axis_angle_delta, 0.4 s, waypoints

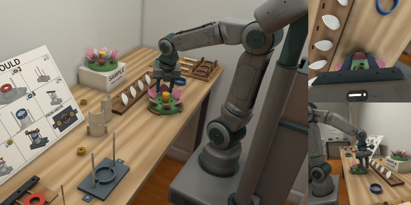R 369 -73 47, 11 -16 -98, -82 -57 0, 44. Camera -120 901 649, 41 -75 -52, -86 -51 6

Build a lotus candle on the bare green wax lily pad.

position: 0.0 0.0 -0.2; rotation: 0.17 0.19 0.97 0.6; gripper: 4.0
